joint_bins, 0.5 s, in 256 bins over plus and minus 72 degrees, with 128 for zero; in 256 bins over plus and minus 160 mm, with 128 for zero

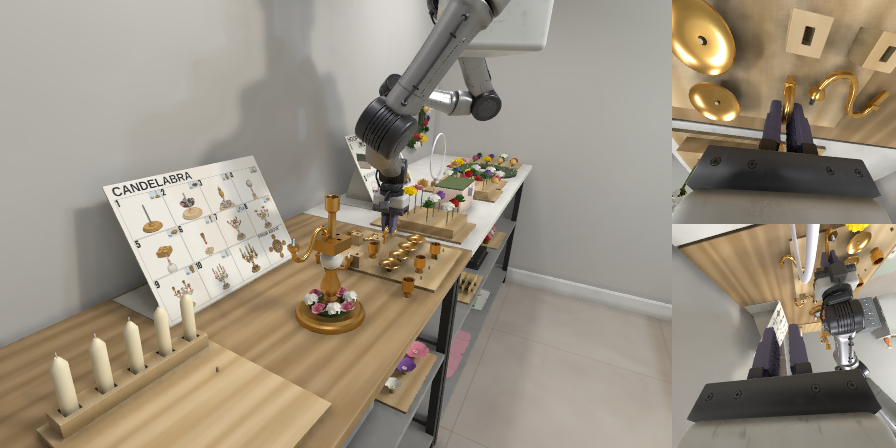R joints -38 23 12 140 52 -79 -49, 222 -255 300, 28 49 -82, -86 50 0, 15. L joints 35 3 -115 82 33 -67 -14, 186 -63 53, 0 0 -100, 88 -48 0, 11. Torso joints 633. Base. Camera 333 1071 473, 1 -94 -34, -100 -2 2

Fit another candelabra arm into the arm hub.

128 128 128 128 128 128 128 40 129 129 129 132 128 126 129 0 128 128 128 128
